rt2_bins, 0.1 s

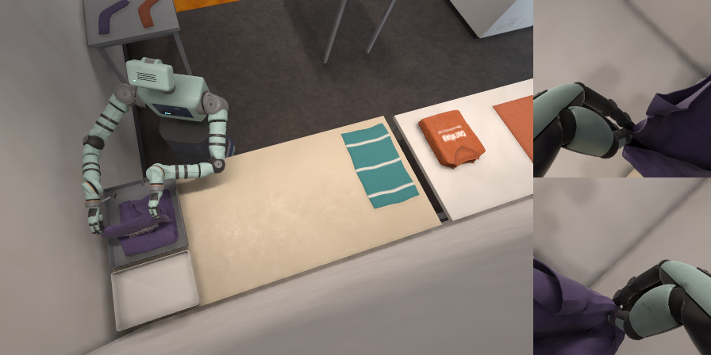R 781 -176 223, 59 16 -79, 77 20 61, 0, tips 14 37 102, 19 48 105, 4 45 103. L 676 53 222, 61 11 -79, -77 -15 -62, 0, tips 12 -43 101, 19 -48 105, 2 -46 104. Base. Camera 853 570 1430, -34 -2 -94, -13 99 3

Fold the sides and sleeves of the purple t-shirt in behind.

0 123 126 128 128 128 128 255 128 128 128 128 128 128 128 128 128 123 126 128 128 128 128 255 128 128 128 128 128 128 128 128 128 133 131 128
